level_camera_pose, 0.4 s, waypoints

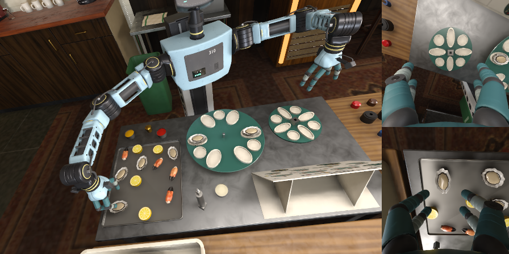R -428 704 259, 1 100 1, -10 -1 100, 57, tips 19 -37 131, 19 37 131, -19 36 131, -19 -36 131. L 450 551 640, 0 100 0, -92 0 -39, 112, tips 19 66 131, 19 -66 131, -19 -66 131, -19 66 131. Base. Camera 824, -12 77 63, 99 15 0
R393676315501600501490499600057t500500500i500500500m500500500r500500500 L612638410500600500408500461112t500500500i500500500m500500500r500500500 B500500500

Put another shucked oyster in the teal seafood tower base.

R389699313500600500487500599057r500499500
